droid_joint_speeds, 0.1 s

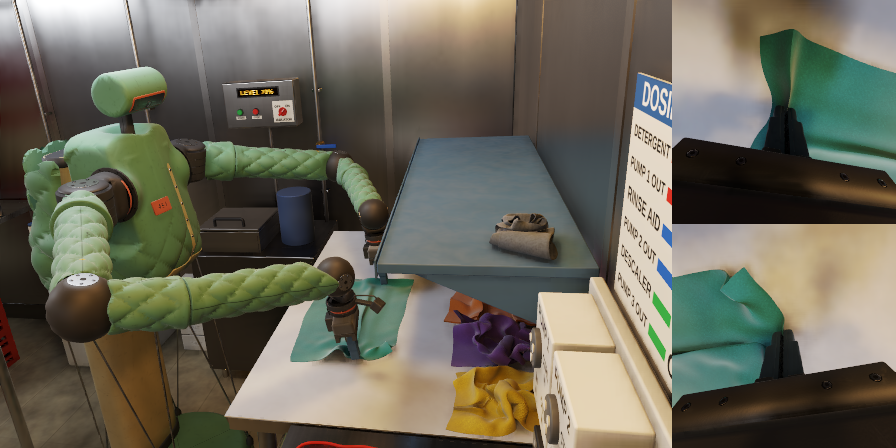R joints 86 55 -98 105 -97 70 -139, 785 -288 924, 13 11 -99, 19 -98 -8, 2. L joints 77 38 -86 105 73 -86 71, 773 103 922, 10 1 -99, 7 -100 0, 2. Torso joints 704. Base. Camera 1104 -1336 1646, -29 89 -34, 96 28 -8

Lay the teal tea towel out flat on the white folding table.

[0.02, 0.00, -0.01, -0.01, -0.03, 0.06, 0.02, 1.00, 0.00, 0.00, 0.00, 0.00, 0.00, 0.00, 0.00, 1.00, 0.000, 0.000, 0.000, 0.00]
